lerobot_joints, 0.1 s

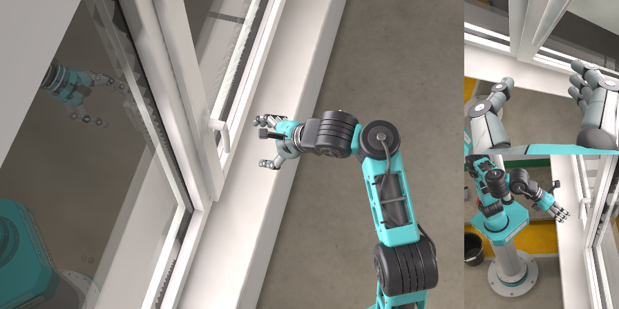R joints 17 7 74 -62 52 72, 487 59 1367, 55 41 -73, 81 -48 34, 69, tips 0 -43 122, 19 41 123, 0 41 123, -19 41 123. Camera -104 330 2709, 41 -13 -90, -46 -88 -8
{"j1.pos": 17.1, "j2.pos": 7.2, "j3.pos": 74.0, "j4.pos": -62.4, "j5.pos": 51.5, "j6.pos": 71.7, "grip.pos": 66, "thumb_x.pos": 0.0, "thumb_y.pos": -42.9, "thumb_z.pos": 122.3, "index_x.pos": 19.3, "index_y.pos": 41.4, "index_z.pos": 123.4, "middle_x.pos": 0.0, "middle_y.pos": 41.4, "middle_z.pos": 123.4, "ring_x.pos": -19.3, "ring_y.pos": 41.4, "ring_z.pos": 123.4}

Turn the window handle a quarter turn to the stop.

{"j1.pos": 18.2, "j2.pos": 7.9, "j3.pos": 73.5, "j4.pos": -65.6, "j5.pos": 48.3, "j6.pos": 81.5, "grip.pos": 54, "thumb_x.pos": 0.0, "thumb_y.pos": -31.9, "thumb_z.pos": 121.3, "index_x.pos": 19.3, "index_y.pos": 35.4, "index_z.pos": 123.4, "middle_x.pos": 0.0, "middle_y.pos": 35.4, "middle_z.pos": 123.4, "ring_x.pos": -19.3, "ring_y.pos": 35.4, "ring_z.pos": 123.4}
